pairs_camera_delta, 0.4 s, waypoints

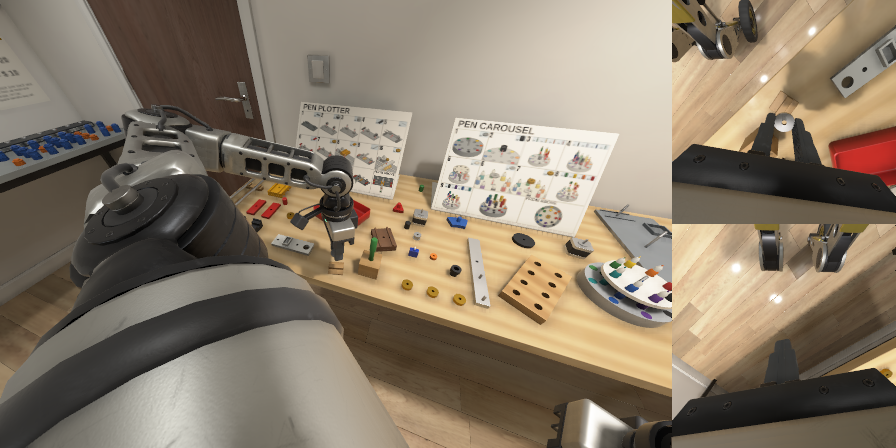R 264 290 255, 1 73 68, -72 -47 51, 0. L 2 66 557, 0 74 67, -27 -64 72, 25. Base. Head 58 42. Camera 1273, 0 -74 -67

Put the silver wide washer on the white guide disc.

R: position x=-2 y=+5 z=-4 rotation rx=-0.5 ry=-0.2 rz=+0.2 grip=+1 | L: position x=+28 y=-46 z=-64 rotation rx=-0.1 ry=-0.1 rz=+0.2 grip=-24 | base forward=+0 left=+0 turn_left=+0.0 | head pan=-0.1 tilt=+0.0
